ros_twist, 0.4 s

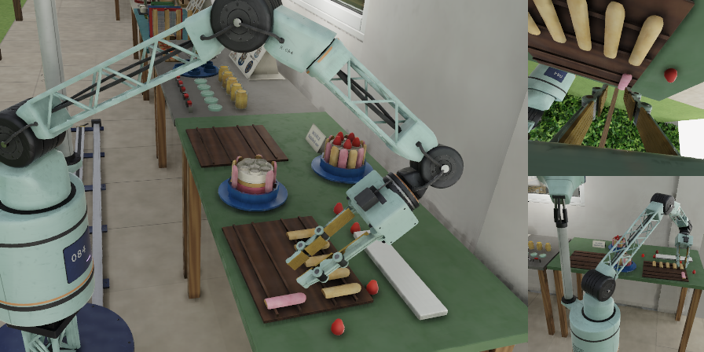R 767 -152 83, -66 -37 -66, 58 -80 -13, 42. Base. Camera 837 -995 743, -17 86 -47, 97 23 7

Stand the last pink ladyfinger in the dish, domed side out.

twist: {linear: {x: 0.012, y: -0.029, z: -0.028}, angular: {x: -0.26, y: -0.05, z: -0.13}}
gripper: {position: 0.042}
cmd_vel: {linear: {x: 0.000, y: 0.000}, angular: {z: 0.000}}
